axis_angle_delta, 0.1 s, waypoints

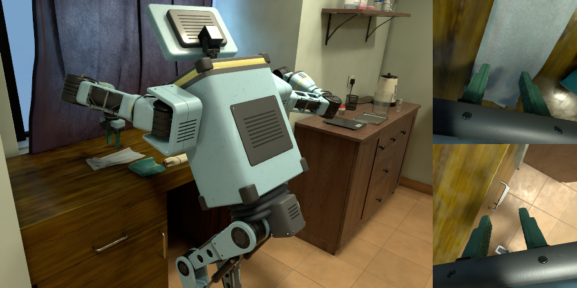R 242 -631 933, 17 -20 -97, -76 -65 0, 40. L 579 157 842, 9 0 -100, -98 -18 -9, 42. Base. Camera -730 878 1399, 64 -68 -36, -72 -69 4

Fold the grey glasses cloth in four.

right rotation: 0.54 0.29 0.79 0.3
left position: 0.0 -0.3 -0.1; rotation: 0.01 0.00 1.00 1.7
base: 0.0 0.0 0.0
